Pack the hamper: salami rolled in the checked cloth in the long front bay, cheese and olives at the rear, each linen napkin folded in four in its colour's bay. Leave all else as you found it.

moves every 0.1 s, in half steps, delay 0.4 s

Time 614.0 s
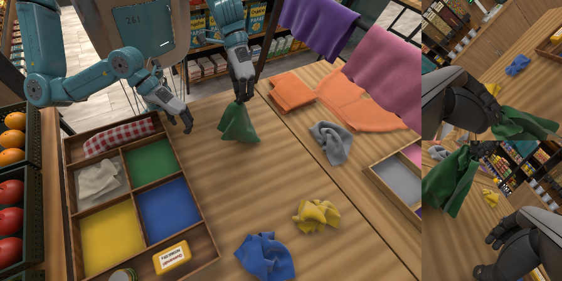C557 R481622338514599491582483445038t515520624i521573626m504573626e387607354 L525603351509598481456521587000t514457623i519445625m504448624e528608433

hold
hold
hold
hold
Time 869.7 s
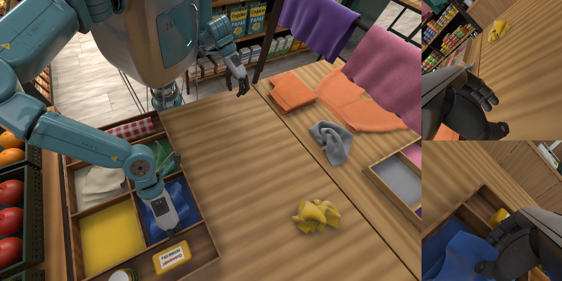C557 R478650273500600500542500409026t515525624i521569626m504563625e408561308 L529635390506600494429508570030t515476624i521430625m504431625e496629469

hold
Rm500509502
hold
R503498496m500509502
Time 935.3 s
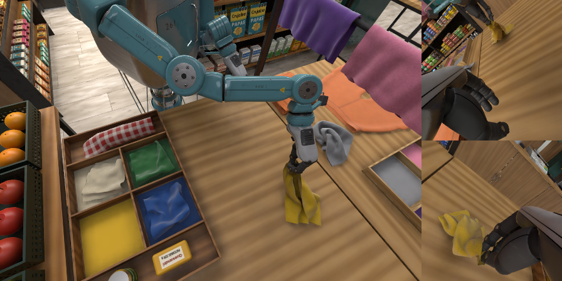C557 R565626309500600498518498402000t514543623i524552625m503551624e487584343 L529635390506600494429508570030t515476624i521430625m504431625e501629470

R480460501497498499500
R480462501
R479464502500498500500
R479464502498496501500
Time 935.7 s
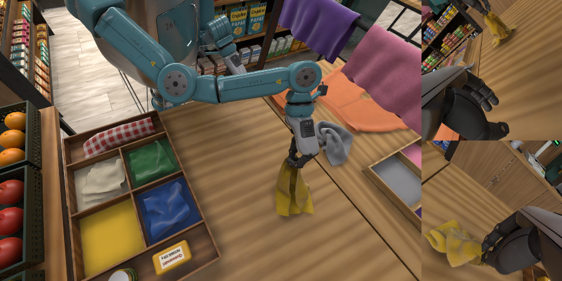C557 R561617309500600496520496402000t514543623i524552625m503551624e483585339 L529635390506600494429508570030t515476624i521430625m504431625e501629470

R479464502498496501500
R478464500e487490480
R479464502500496500500
R477464503
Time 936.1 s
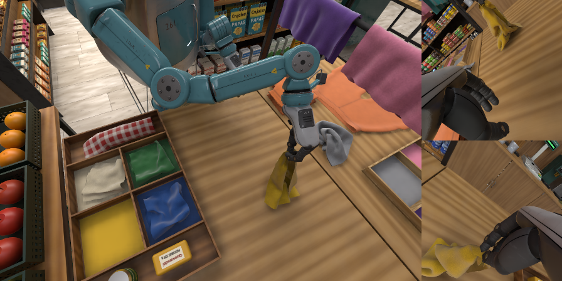C557 R557609309501600495522495403000t514543623i524552625m503551624e480585335 L529635390506600494429508570030t515476624i521430625m504431625e501629470

R475464504500496500500
R475464504
R475466504498496501500
R476464506498496501500e487484480
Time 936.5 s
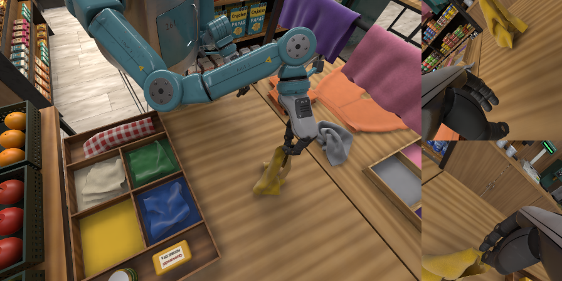C557 R553602310502600494524494403000t514543623i524552625m503551624e478584332 L529635390506600494429508570030t515476624i521430625m504431625e501629470

R477464508500496500500e475452457
R473466505500498500500i496486493e467436450
R471468504500498500500e465438455
R471468506500496500500i497485493e470446464
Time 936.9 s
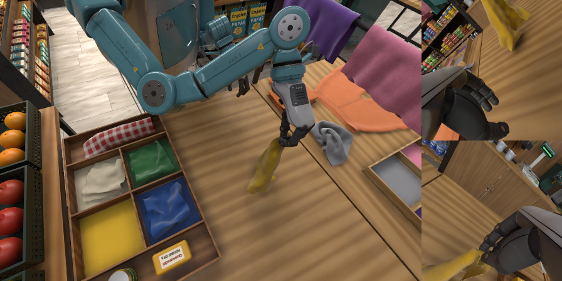C557 R547595311502600493527493404000t514543623i524552625m503551624e476583329 L529635390506600494429508570030t515476624i521430625m504431625e501629470

R471468509e471450470
R471466509500498500500e475454477
R471466509500496500500e474454480
R471468509e472454481
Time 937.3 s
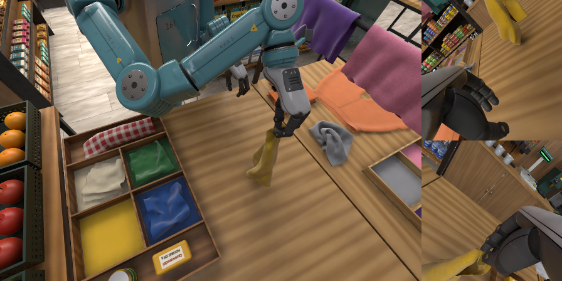C557 R541587312503600492530492405000t512543622i520553625m503551624e468569318 L529635390506600494429509570030t515476624i521430625m504431625e501629470

R469470509501496502500e474456484
R469472509e472462485
R474476507500498500500e479470491
R482482505500498500500e483480493
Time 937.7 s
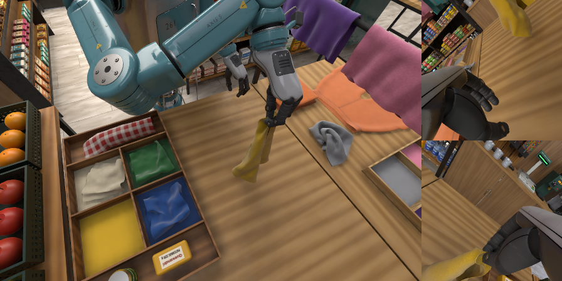C557 R535580314503600492532491406000t512543622i517553625m503551623e462559313 L529635390506600494429509570030t515476624i521430625m504431625e501629470

R490490503
hold
hold
hold
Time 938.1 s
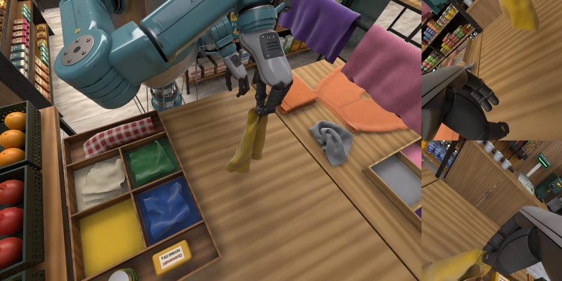C557 R529574316503600492534491406000t512543622i518553625m503551623e457552311 L529635390506600494429508570030t515476624i521430625m504431625e501629470

hold
hold
hold
hold
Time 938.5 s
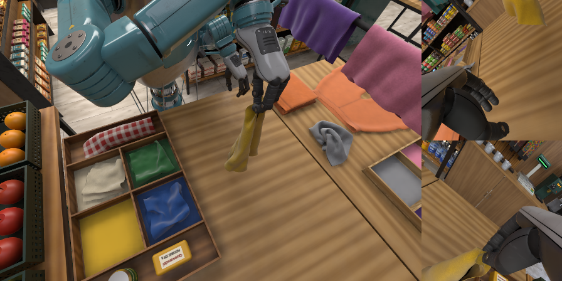C557 R528573316503600492534491406000t512543622i518553625m503551623e457552311 L529635390506600494429508570030t515476624i521430625m504431625e501628470

hold
hold
hold
hold
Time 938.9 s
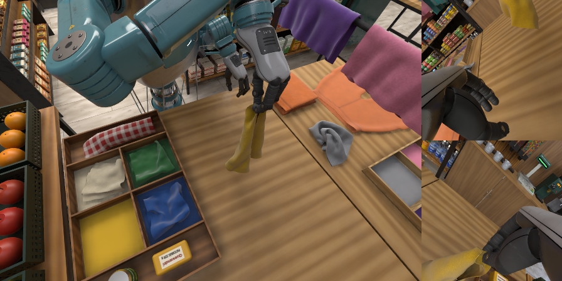C557 R528573316503600492534491406000t512543622i518553625m503551623e457552311 L529635390506600494429508570030t515476624i521430625m504431625e501628470

hold
hold
hold
hold
